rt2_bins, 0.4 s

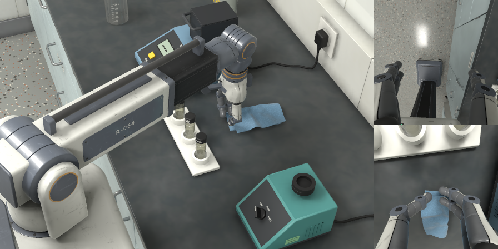R 279 -665 30, 7 -1 -100, 100 -7 7, 13, tips 0 -16 145, 12 15 147, -12 14 147. L 593 -98 260, 0 0 -100, 0 -100 0, 126, tips 0 75 145, 12 -74 147, -12 -74 147. Camera -707 -154 1134, 65 -26 -72, -36 -93 1

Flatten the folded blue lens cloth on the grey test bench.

0 128 128 119 128 128 128 229 128 128 128 128 128 128 128 128 128 128 128 128 128 128 128 0 128 128 128 128 128 128 128 128 128
